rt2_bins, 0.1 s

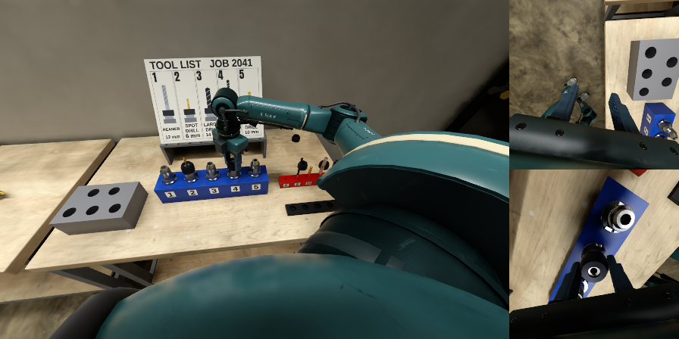R 455 -263 937, 0 0 -100, -99 -13 0, 41. L 493 266 1052, 0 0 -100, 64 -77 0, 50. Base. Head -40 46. Camera 91 -52 1334, 53 -45 -72, -64 -76 0

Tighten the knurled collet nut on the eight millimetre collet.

0 128 128 128 128 128 128 173 128 128 128 128 128 128 139 128 128 128 128 128
